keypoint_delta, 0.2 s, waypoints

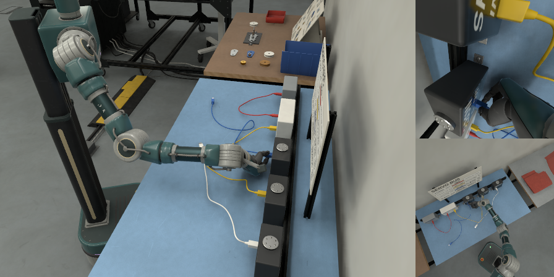R 188 796 885, 65 6 76, 4 99 -11, 0, tips 16 39 123, 16 60 125, 7 45 63, -10 43 56, -22 41 51. Base. Camera 845, -2 63 78, 100 3 0

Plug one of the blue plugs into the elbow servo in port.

R500499500500493501500502500t500497500i500502500m500499500r500500501l501500499 B499500499
